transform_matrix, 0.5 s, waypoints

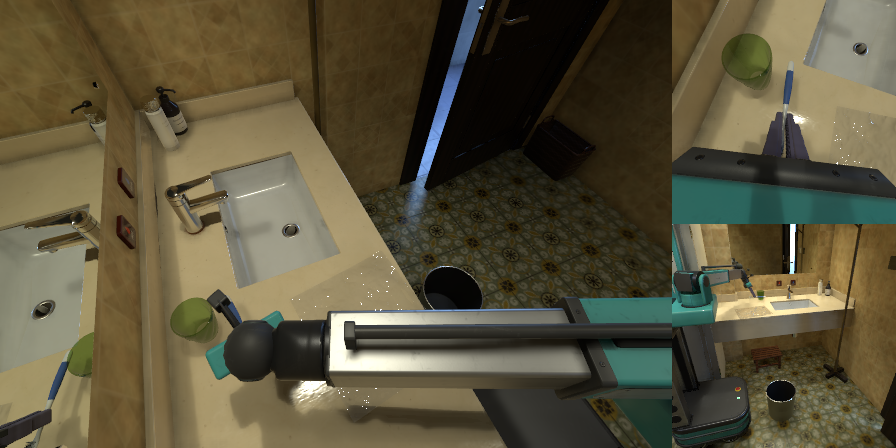R 468 749 859, 41 15 -90, 21 -97 -6, 7. Camera 215 653 1523, 55 -23 -80, -38 -93 0
matrix: 0.887 0.215 0.408 0.468 0.169 -0.975 0.146 0.749 0.429 -0.060 -0.901 0.859; gripper: 0.007

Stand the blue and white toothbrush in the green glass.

matrix: 0.985 -0.172 0.030 0.481 -0.174 -0.950 0.259 0.791 -0.016 -0.261 -0.965 0.998; gripper: 0.000
